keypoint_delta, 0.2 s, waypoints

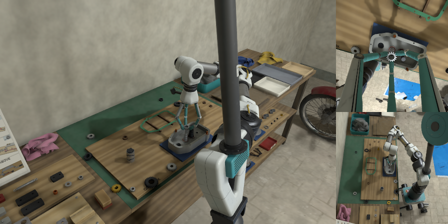R 113 748 983, 0 100 -1, 84 1 54, 25, tips 0 -20 199, 17 7 198, -16 7 199. Base. Camera 872, 2 56 83, 100 -3 0

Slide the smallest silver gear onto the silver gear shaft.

R500504500512501509487500492t499521494i484486493m519482491 B500500500
